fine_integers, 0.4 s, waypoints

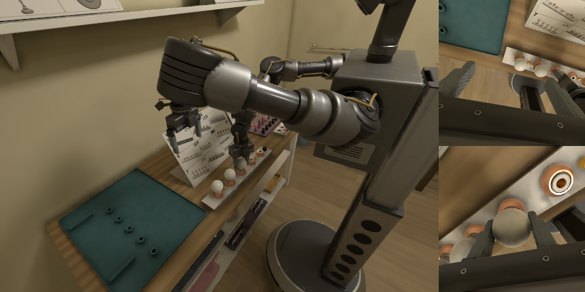R 434 129 77, 0 0 -100, -48 -88 0, 51. L 521 360 325, 0 0 -100, 0 -100 0, 110. Base. Camera 65 755 722, 50 -63 -59, -81 -58 -7
43428,12902,7680,-30424,7730,49,5086,52129,36016,32479,-31413,-5,-4,11000,0,0,0

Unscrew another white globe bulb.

43436,12887,7632,-30731,-6452,32,4697,52094,35996,32291,-31419,1,3,11000,4,0,1
